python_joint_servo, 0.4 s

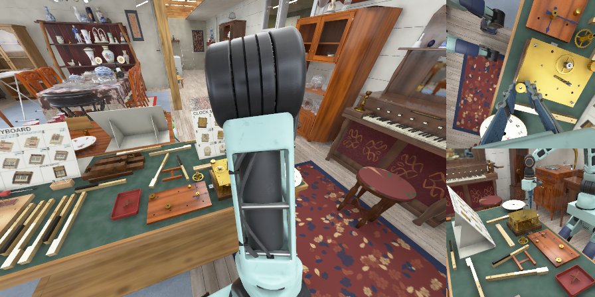R joints -14 16 -42 112 13 57 25, 416 -161 119, 0 0 -100, 86 51 0, 25. Torso joints 230. Base. Camera 2 103 603, 76 -30 -58, -37 -93 0
arm.servo_j([-0.236, 0.277, -0.728, 1.955, 0.221, 0.991, 0.441])
arm.gripper.move(0.025)
torso.move(0.230)
base.move(0.000, 0.000, 0.000)

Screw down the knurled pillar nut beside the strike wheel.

arm.servo_j([-0.269, 0.286, -0.770, 1.955, 0.239, 0.994, 0.674])
arm.gripper.move(0.000)
